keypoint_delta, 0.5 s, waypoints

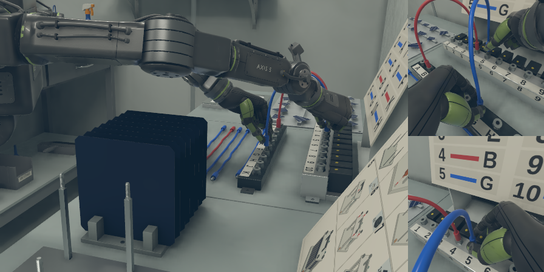R 301 296 1037, 9 76 65, 100 -5 -8, 0, tips 15 36 124, 16 56 125, 6 45 63, -11 43 56, -22 42 51. L 148 322 1006, 38 83 -41, -75 2 -66, 0, tips 15 -37 124, 16 -58 126, 7 -45 62, -10 -43 56, -22 -42 51. Base. Camera 391, 1 31 95, 100 -2 0

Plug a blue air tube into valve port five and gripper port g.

R499503500500500500500500500t503515495i503485494m500499500r501500500l500500500 L501503500496500497503500503t501488496i501510497r500500500l500500500 B500500500
